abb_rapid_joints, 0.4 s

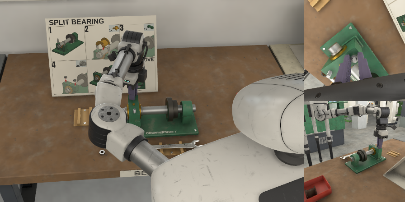R joints -35 98 92 71 -98 -90 -86, 865 -10 999, 0 0 -100, 76 -65 0, 16. Torso joints 690. Camera -80 343 1908, 67 -30 -68, -39 -92 3
MoveAbsJ [-34.8,97.5,92.3,71.2,-97.7,-90.3,-85.7], vmax, fine, tool0;
g_MoveTo 16.1;
Set_torso [689.8];

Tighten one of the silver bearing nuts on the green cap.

MoveAbsJ [-34.8,96.8,90.8,71.2,-96.6,-91.4,-33.8], vmax, fine, tool0;
g_MoveTo 0.1;
Set_torso [686.7];
